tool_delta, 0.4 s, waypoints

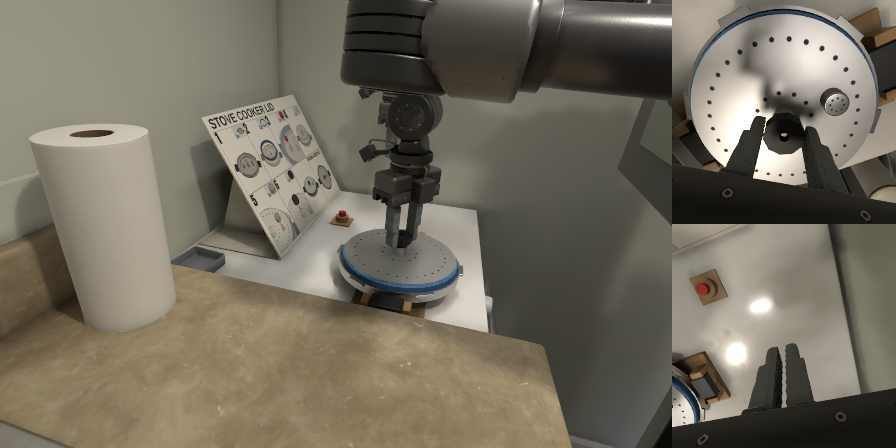R 144 231 917, 0 100 0, 38 0 92, 6. L 128 298 592, 1 100 0, 82 -1 58, 37. Base. Camera 391, 2 43 90, 100 -4 0

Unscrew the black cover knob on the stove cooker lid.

R500500500500500500502 L500500500500500500520 B500500500
